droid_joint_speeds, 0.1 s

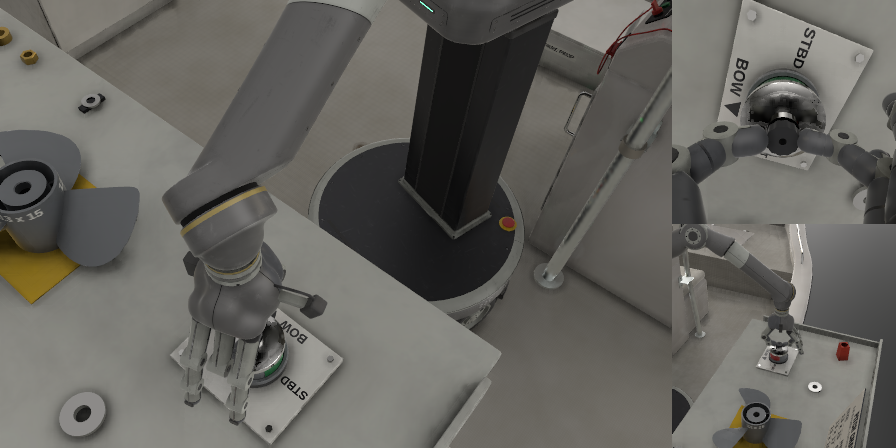R joints -43 58 -22 69 4 67 -32, 652 356 82, 0 0 -100, 84 54 0, 23, tips 0 -25 157, 30 96 176, 0 21 160, -30 97 175. Torso joints 805. Camera 760 698 816, -33 -47 -82, -82 57 1

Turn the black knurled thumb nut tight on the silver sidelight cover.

[-0.19, 0.08, -0.41, 0.01, 0.44, 0.15, 1.79, 0.95, 0.000, 0.000, 0.000, 0.000, 0.000, 0.000, 0.000, 0.000, 0.000, 0.000, 0.000, 0.000, 0.000]
